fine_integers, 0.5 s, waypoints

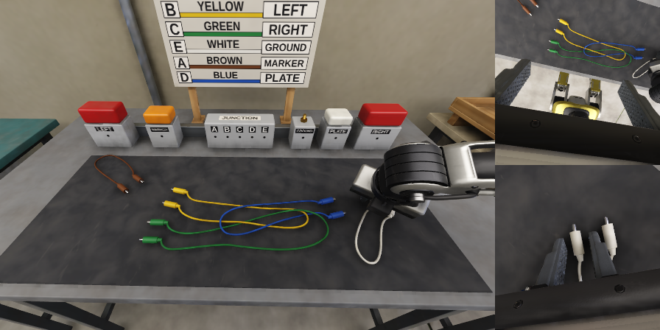R 400 -286 15, 40 -30 -87, -60 -80 0, 29. L 431 107 430, 0 0 -100, 0 -100 0, 110. Base. Head 0 43. Camera 123 0 385, 73 0 -68, 0 -100 0
39993,-28587,1543,27335,-9149,7339,2891,43086,10667,42980,31410,27,21,11000,0,0,0,8,7494

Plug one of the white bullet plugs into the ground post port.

40006,-28568,1655,27334,-9147,7330,0,43054,10684,43009,31408,27,21,11000,-20,3,4,5,7490
